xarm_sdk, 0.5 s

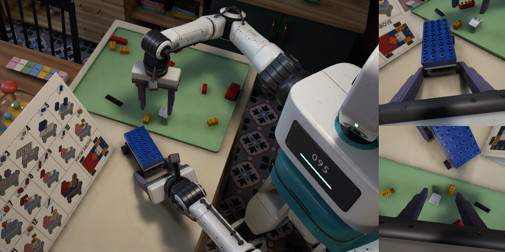R 275 -481 87, 0 0 -100, 73 -68 1, 72. L 372 -330 20, -1 -77 -64, -100 1 0, 89. Base. Camera 658 230 1110, -34 -48 -81, -85 52 5
right.set_servo_cartesian([275.3, -480.8, 86.7, 179.7, -0.1, 47.1])
right.set_gripper_position(475)
left.set_servo_cartesian([372.1, -330.2, 19.9, -179.9, -50.0, -90.7])
left.set_gripper_position(594)
base.move(0.0, 0.0, 0.0)

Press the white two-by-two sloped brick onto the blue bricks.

right.set_servo_cartesian([237.4, -501.0, 67.7, 179.7, 0.0, 30.1])
left.set_servo_cartesian([372.1, -330.2, 20.1, -179.9, -49.9, -90.7])
left.set_gripper_position(529)
base.move(-0.2, 0.0, 0.0)
